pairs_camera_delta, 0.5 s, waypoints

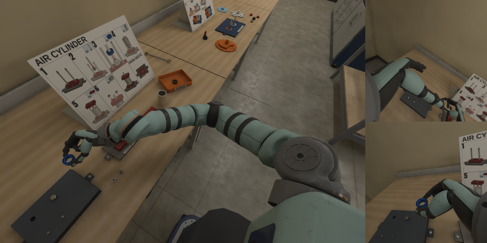R -308 100 451, -58 81 4, -76 -56 32, 16, tips 13 19 104, 13 58 105, 5 37 56. L -287 127 176, -11 -49 87, 96 -27 -3, 81, tips 13 10 103, 18 -89 104, 3 -89 105. Base. Camera 596, 10 -58 -81

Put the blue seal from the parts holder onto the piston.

R: position x=+61 y=-84 z=+41 rotation rx=+0.7 ry=-4.3 rz=-6.0 grip=-15 thumb thumb_x=+1 thumb_y=+10 thumb_z=-2 index index_x=+1 index_y=-10 index_z=-2 middle middle_x=+0 middle_y=+0 middle_z=-3 | L: position x=+1 y=-1 z=+1 rotation rx=-0.1 ry=-0.1 rz=+0.0 | base forward=+0 left=+0 turn_left=+0.0
